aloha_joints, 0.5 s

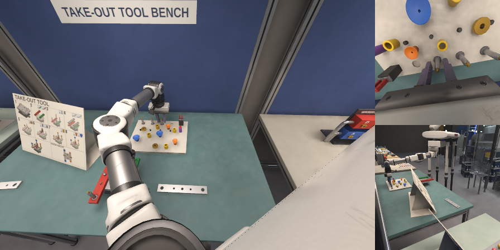R joints -8 92 103 55 81 81 -14, 877 -214 43, 0 0 -100, 52 86 0, 28. Torso joints 683. Base. Camera 242 -40 628, 62 -35 -70, -49 -87 0
[-0.141, 1.606, 1.794, 0.952, 1.412, 1.407, -0.250, 0.25, 0.683, 0.000, 0.000, 0.000]

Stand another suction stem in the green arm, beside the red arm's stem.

[-0.141, 1.606, 1.794, 0.952, 1.412, 1.407, -0.250, 0.00, 0.683, 0.000, 0.000, 0.000]
